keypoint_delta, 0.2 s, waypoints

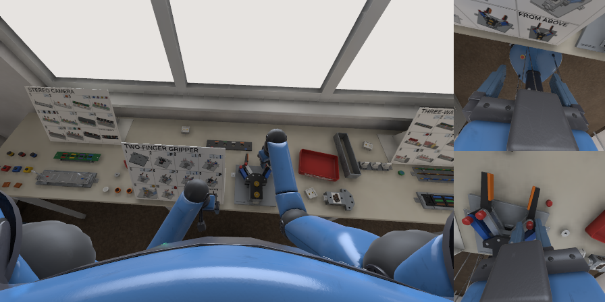R 191 816 414, 0 100 1, 93 0 36, 26. L -92 775 187, 0 100 0, 100 0 -7, 94. Base. Camera 886, 0 86 51, 100 0 0

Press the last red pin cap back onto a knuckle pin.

R502484502500501501500501499 L500500500 B500500500
